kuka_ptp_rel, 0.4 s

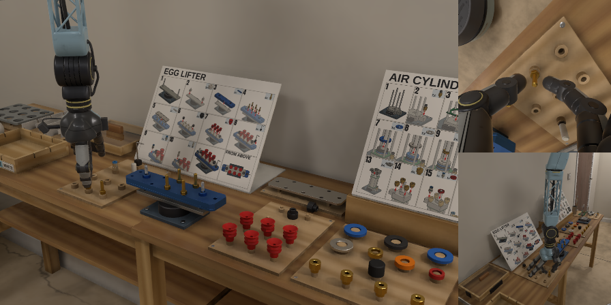R joints -26 78 1 99 -12 4 -4, 571 253 838, 0 0 -100, 75 67 0, 22, tips 0 -24 176, 30 124 157, 0 22 178, -30 124 157. Torso joints 867. Base. Camera -279 -722 1381, 79 50 -36, 53 -85 -1

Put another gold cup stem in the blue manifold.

PTP_REL {A1 -0.10, A2 0.03, A3 -0.03, A4 0.07, A5 0.04, A6 -0.11, A7 0.05}
GRIP(13.5)
SET_thumb({thumb_x 0.0, thumb_y 5.1, thumb_z -1.0})
SET_middle({middle_x 0.0, middle_y -6.4, middle_z -2.0})
SET_ring({ring_x 0.0, ring_y -1.9, ring_z 1.8})
